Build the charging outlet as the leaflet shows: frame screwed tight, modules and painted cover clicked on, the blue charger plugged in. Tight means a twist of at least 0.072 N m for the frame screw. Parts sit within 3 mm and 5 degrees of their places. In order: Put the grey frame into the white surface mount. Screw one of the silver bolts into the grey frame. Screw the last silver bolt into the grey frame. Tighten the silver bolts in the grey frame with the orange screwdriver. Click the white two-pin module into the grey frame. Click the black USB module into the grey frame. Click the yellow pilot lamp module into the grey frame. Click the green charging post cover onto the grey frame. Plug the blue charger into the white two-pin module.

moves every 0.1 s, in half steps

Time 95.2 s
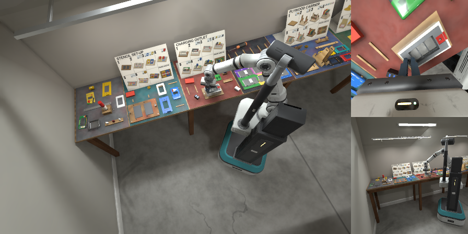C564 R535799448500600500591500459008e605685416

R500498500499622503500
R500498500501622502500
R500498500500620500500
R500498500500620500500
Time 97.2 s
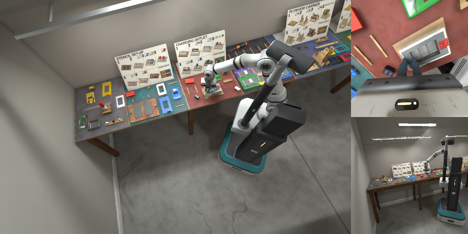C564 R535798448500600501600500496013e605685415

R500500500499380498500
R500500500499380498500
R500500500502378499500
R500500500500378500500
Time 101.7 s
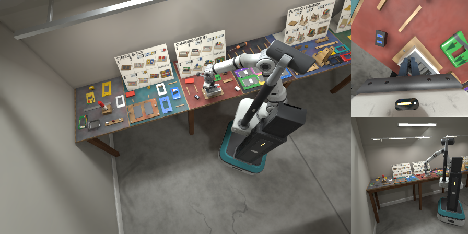C564 R535799448500600500551500586008e605685416

R500498500501620502500
R500498500501620502500
R500498500501620502500
R500498500500622500500
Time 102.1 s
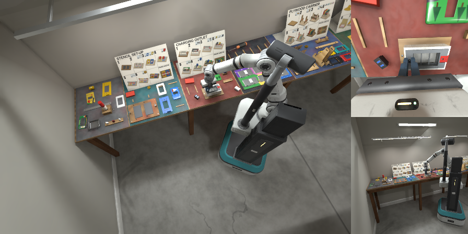C564 R535799448500600500598500520007e605685416

R500498500500622500500
R500500500499622503500
R500500500501620502500
R500500500501620502500
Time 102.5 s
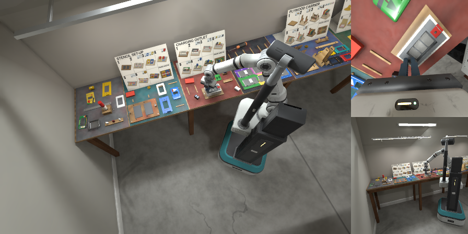C564 R535799448500600500580500441007e605685416

R500500500500620500500
R500500500498620501500
R500500500498620501500
R500500500501622502500
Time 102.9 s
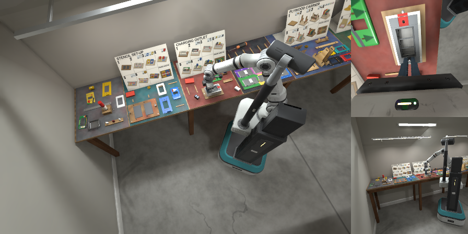C564 R535799448500600500510500401007e605685416

R500500500501596502514
R500500500500552500506
hold
hold
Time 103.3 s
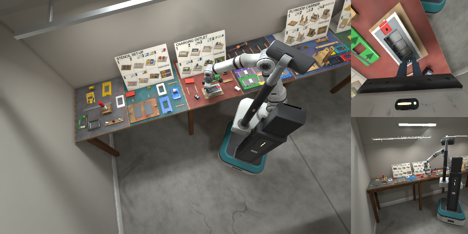C564 R535799448500600500477500403013e605685416

hold
hold
R500498500500454500500
R500498500500406500500
R500500500500380500500
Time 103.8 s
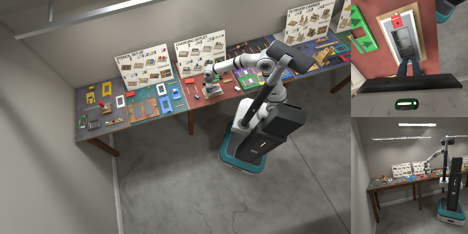C564 R535798448500600500517500401013e605685416

R500500500500380500500
R500500500500380500500
R500500500500380500500
R500500500502378499500
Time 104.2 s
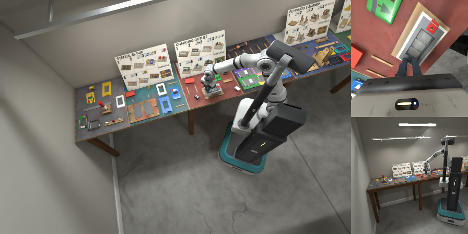C564 R535799448500600500584500446013e605685416

R502500499502378499500
R502498499500380500500
R500500500499380498500
R500500500499380498500
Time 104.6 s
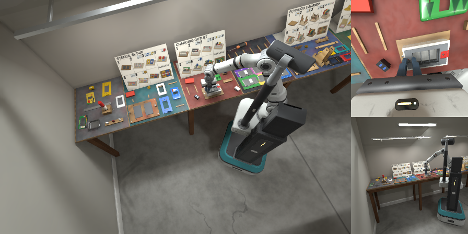C564 R535799448500600500596500527013e605685416

R500500500501378497500
R500498500500380500500
R500500500500380500500
R500500500500380500500
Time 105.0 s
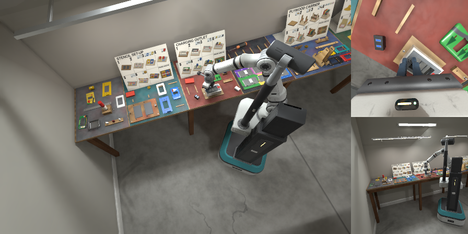C564 R535799448500600500545500589013e605685416

R500500500502378499500
R500500500500378500500
R500500500500380500500
R501500502500380500500
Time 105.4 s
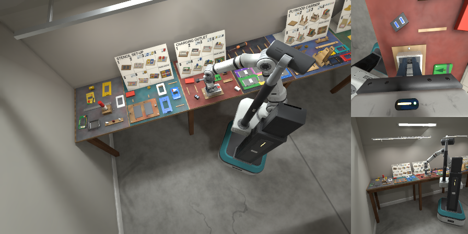C564 R535799448500600500464500593013e605685416

R500498500502380499500
R500500500502380499500
R500500500502378499500
R500500500499378498500
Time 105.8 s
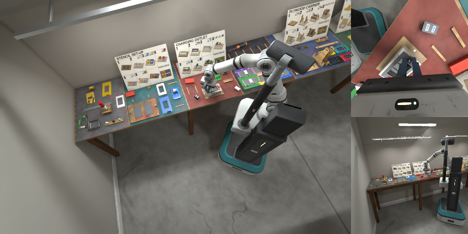C564 R535799448500600500406500535013e605685416

R500500500499380498500
R500500500500380500500
R500500500500380500500
R500498500500378500500
